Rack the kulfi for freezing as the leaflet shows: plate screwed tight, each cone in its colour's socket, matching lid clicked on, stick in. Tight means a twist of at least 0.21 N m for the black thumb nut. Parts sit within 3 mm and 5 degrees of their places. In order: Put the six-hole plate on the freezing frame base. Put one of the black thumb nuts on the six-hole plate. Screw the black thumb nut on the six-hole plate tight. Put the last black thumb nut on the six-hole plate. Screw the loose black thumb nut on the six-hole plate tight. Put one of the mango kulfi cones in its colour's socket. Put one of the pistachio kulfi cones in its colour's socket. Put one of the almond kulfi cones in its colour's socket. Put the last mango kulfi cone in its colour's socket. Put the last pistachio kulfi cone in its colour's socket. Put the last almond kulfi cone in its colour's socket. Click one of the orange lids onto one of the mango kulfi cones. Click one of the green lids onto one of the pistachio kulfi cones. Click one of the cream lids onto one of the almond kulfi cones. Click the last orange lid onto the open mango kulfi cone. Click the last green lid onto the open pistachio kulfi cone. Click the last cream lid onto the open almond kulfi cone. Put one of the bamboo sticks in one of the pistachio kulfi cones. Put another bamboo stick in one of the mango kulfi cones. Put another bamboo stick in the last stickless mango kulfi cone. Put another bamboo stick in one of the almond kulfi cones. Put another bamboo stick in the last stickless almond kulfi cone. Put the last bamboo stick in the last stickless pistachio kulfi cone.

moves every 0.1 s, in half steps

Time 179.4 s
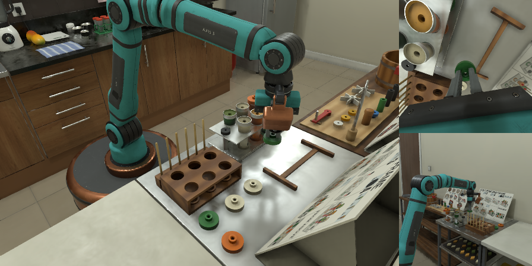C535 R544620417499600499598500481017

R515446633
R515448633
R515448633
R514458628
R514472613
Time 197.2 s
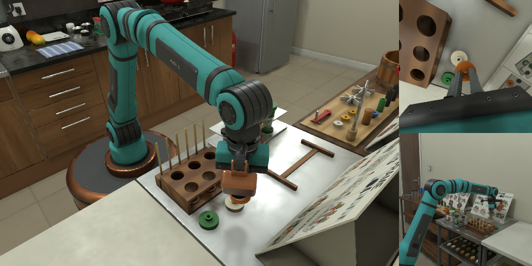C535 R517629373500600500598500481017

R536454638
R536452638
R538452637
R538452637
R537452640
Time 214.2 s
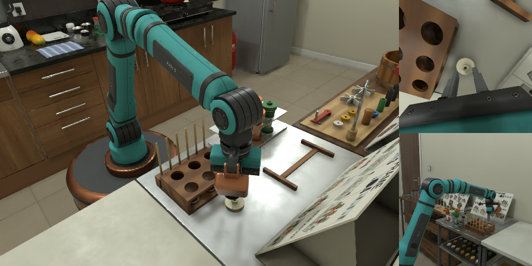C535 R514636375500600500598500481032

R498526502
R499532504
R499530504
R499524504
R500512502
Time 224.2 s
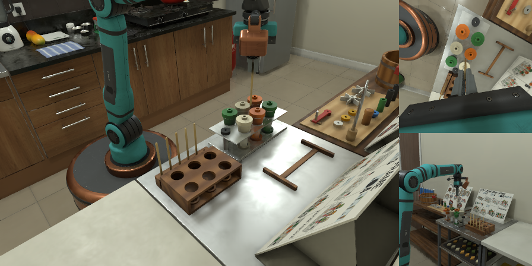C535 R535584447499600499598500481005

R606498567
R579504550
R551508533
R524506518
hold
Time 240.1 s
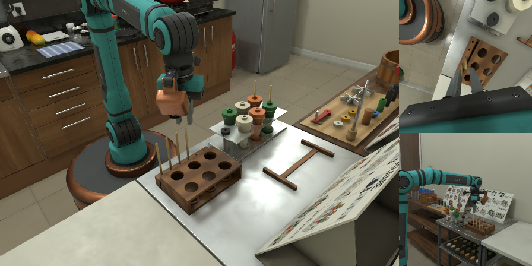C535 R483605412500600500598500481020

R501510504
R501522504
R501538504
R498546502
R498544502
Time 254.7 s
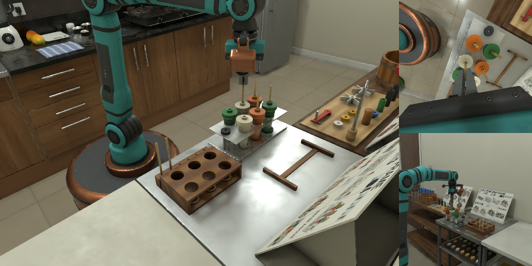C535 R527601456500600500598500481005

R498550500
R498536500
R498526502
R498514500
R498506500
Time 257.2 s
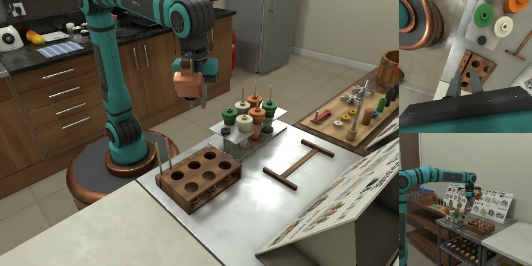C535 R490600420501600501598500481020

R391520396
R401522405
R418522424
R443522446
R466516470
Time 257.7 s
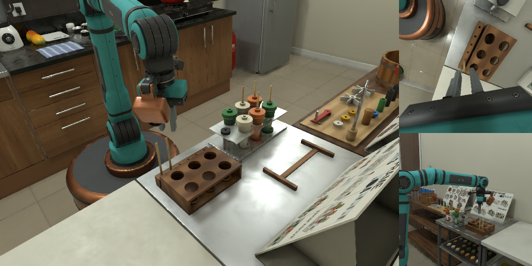C535 R472605402500600501598500481020

hold
hold
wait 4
R501498504
hold
hold
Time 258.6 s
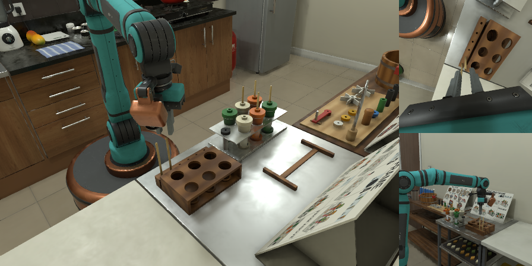C535 R471606401500600500598500481020

hold
R499508504
R499522504
R499536504
R500544502
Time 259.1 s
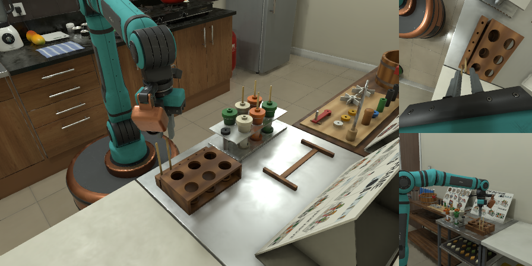C535 R471610401500600500598500481020

R500542502
R500536502
R498522502
hold
hold
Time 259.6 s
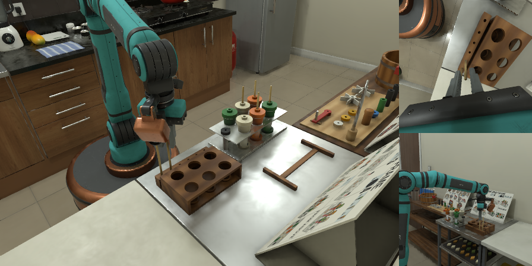C535 R471617401500600500598500481020

hold
R498496502500500500480
hold
hold
R501498504
R501496504
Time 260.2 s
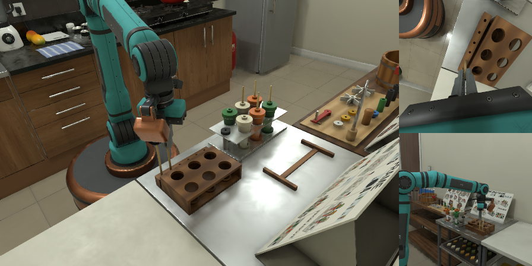C535 R471616401500600500598500481005

R501486504
R498472502
R498448502
R498428502
R500420502
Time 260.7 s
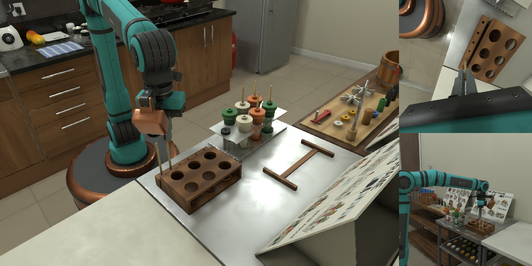C535 R471609401500600500598500481005

R503426504
R517438513
R537448526
R565454543
R590458556
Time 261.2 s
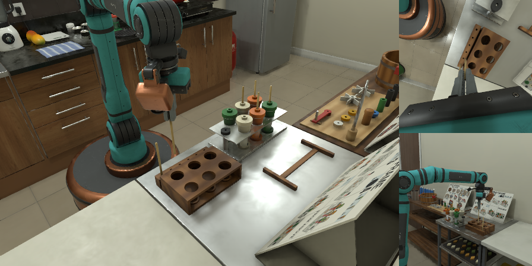C535 R476596405500600500598500481005

R606462567
R615466572500500498500
R618468575
R618468575
R618468575
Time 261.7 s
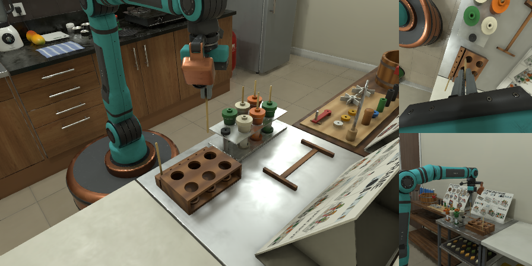C535 R501589419500600500598500481005

R618470573
R609476569
R595484559
R569492544
R544500528
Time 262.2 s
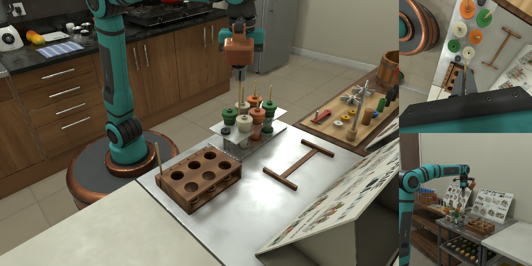C535 R523585433500600500598500481005

R521502516
hold
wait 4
R498498500
hold
hold
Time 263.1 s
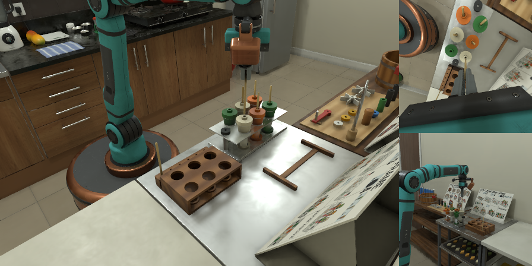C535 R526585435500600500598500481005

R498506500
R500514502
R500522502
R500526502
R498536502
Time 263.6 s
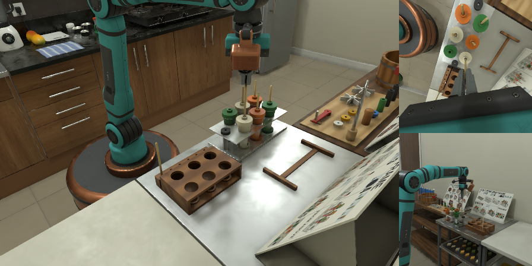C535 R526590434500600500598500481005

R496550503
R498562500
R498570500
R498562500
R498550502
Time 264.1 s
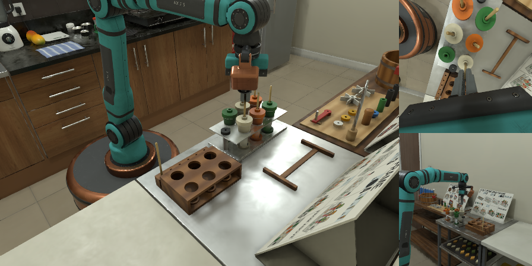C535 R526603434500600500598500481005

R498536502
R498526502
hold
hold
R498498500
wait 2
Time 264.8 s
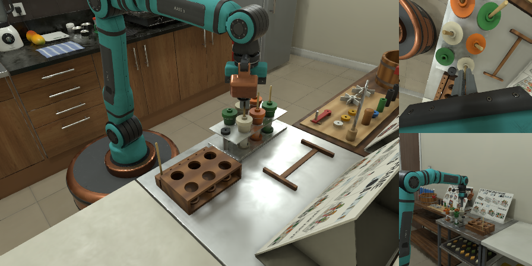C535 R526608435500600500598500481005

R500498500500500500515
hold
hold
R498498502
R498490502
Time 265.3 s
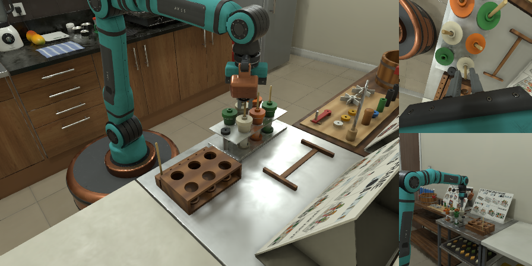C535 R526608434500600500598500481020

R498478502
R496460501
R492440500
R475434488
R450442471
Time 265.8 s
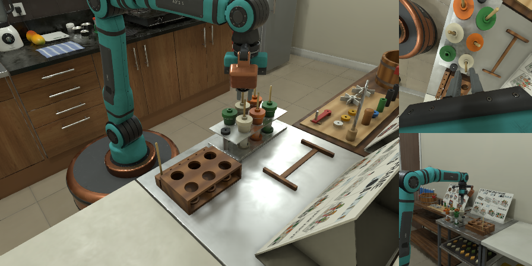C535 R525599434500600500598500481020

R419462450
R394480435
R380494425
R373504422
R371510423
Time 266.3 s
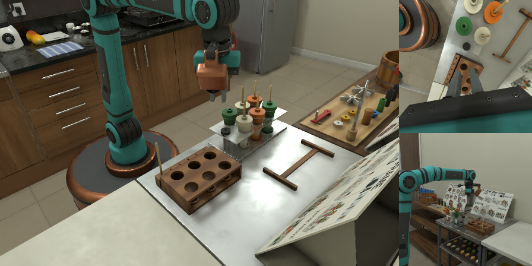C535 R503595420501600501598499481020

R371512423
R371512423
R371516423
R380522425
R392530433
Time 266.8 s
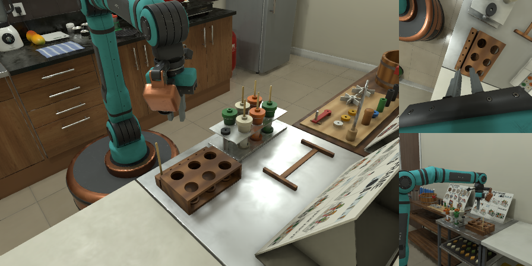C535 R476599403501600501598499481020

R417536449
R447536469
R473528485
hold
hold
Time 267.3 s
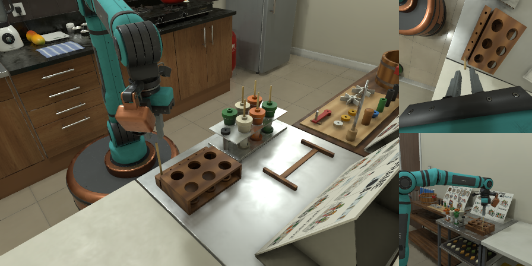C535 R465606396500600501598500481020

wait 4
R501496504
hold
hold
hold
R499510504
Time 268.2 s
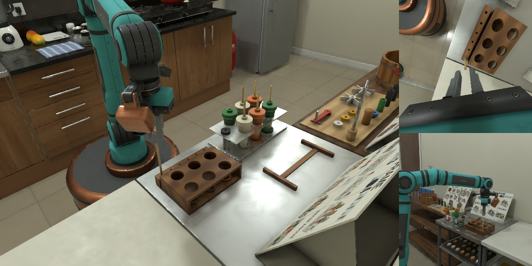C535 R465606396500600500598500481020

R499522504
R499538504
R499546504
R499544504
R498536502
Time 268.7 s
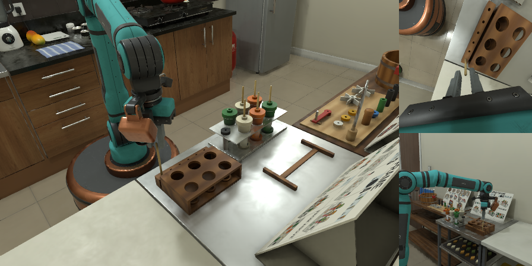C535 R465613396500600500598500481020

R498520502
R500508502498500500480
hold
hold
hold
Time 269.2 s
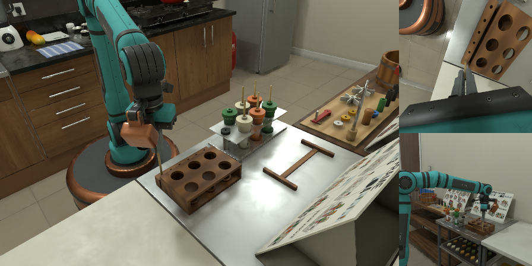C535 R465616396500600500598500481005

R498496502
R498486502
R498470502
R498442502
R500422502
R501418504
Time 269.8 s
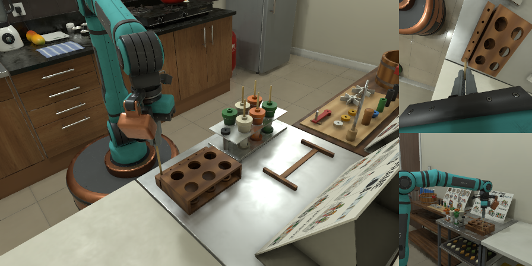C535 R465609396500600500598500481005

R505426507
R521438525
R541448545
R566456571
R586462588
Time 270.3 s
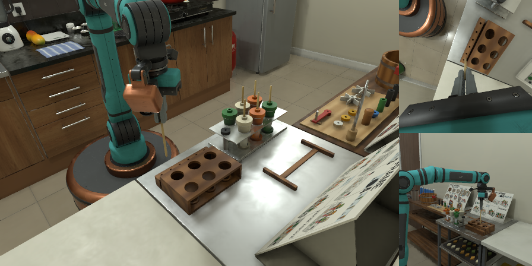C535 R471596402500600499598500481005

R598464600
R603466605
R604468607
R605470606
R606470606
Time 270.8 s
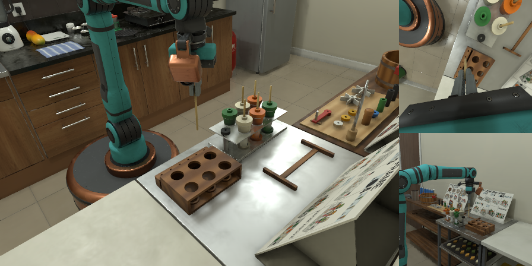C535 R493589424499600499598500481005

R604472607
R596478600
R584484588
R563492565
R543500543
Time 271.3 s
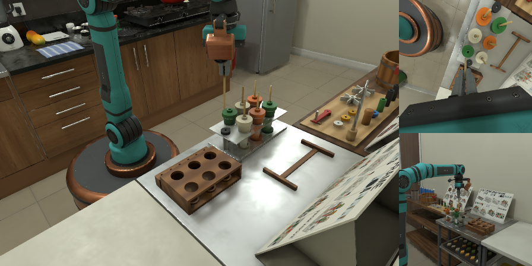C535 R513585444499600499598500481005

R521504523
hold
hold
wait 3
R498498500
R498498498
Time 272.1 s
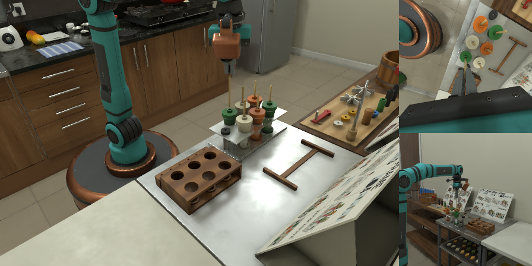C535 R515585446500600500598500481005

hold
hold
hold
R498506500
R500514500
R500522500
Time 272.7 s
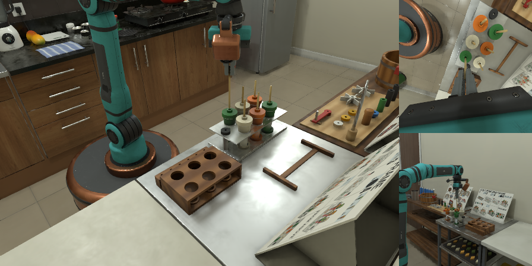C535 R515587446500600500598500481005

R500528502
R498538502
R498550500
R496562501
R498568500
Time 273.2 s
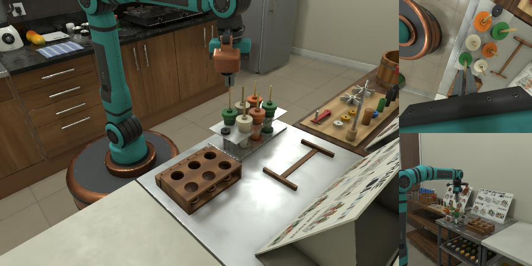C535 R515596446500600500598500481005

R498562500
R498552500
R498536500
R498526502
R498514502
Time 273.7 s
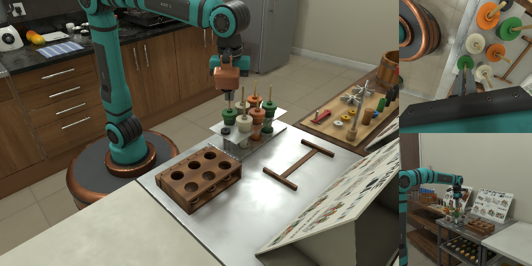C535 R515607446500600500598500481005

hold
hold
hold
R498500500500500500515
hold
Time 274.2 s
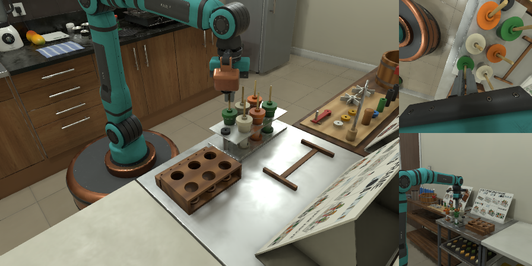C535 R515608446500600500598500481016

hold
hold
R498496502
R498488502
R498474502500500500503
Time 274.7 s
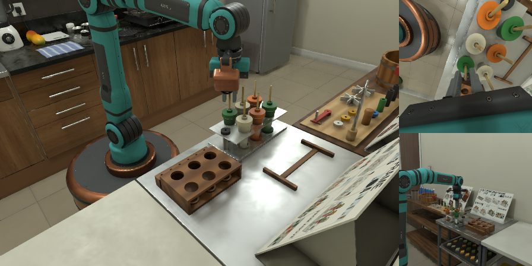C535 R515608446500600500598500481020

R498450502
R496430503500500500514
R488418510
R471416520500500500510
R450424536
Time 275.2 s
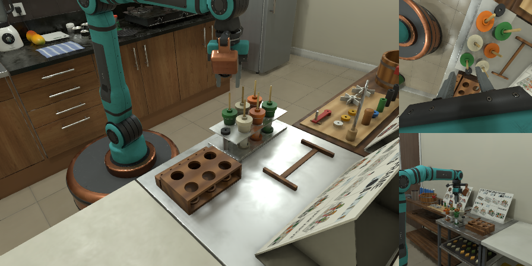C535 R514594447500600500598500481047

R434436547500500500510
R426450553
R428462552500500500503
R443476541
R460484528
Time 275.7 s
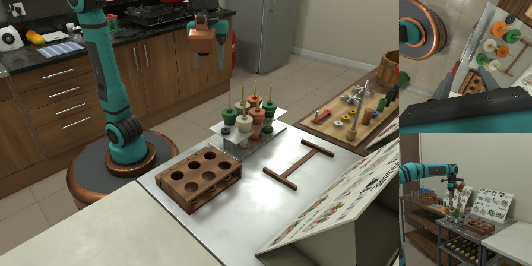C535 R499584457500600499598499481060

R478490514
hold
hold
hold
R498498502
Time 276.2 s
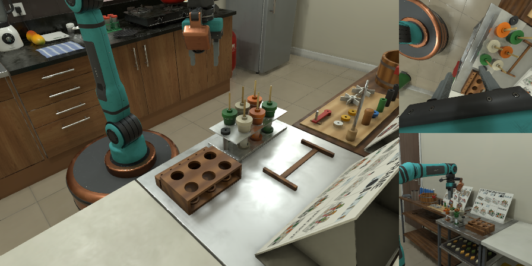C535 R497583459500600499598500481060

hold
hold
hold
hold
hold
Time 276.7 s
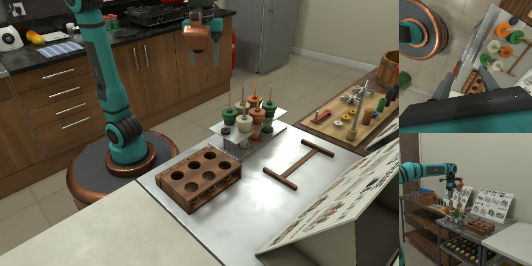C535 R497583459500600500598500481060

done
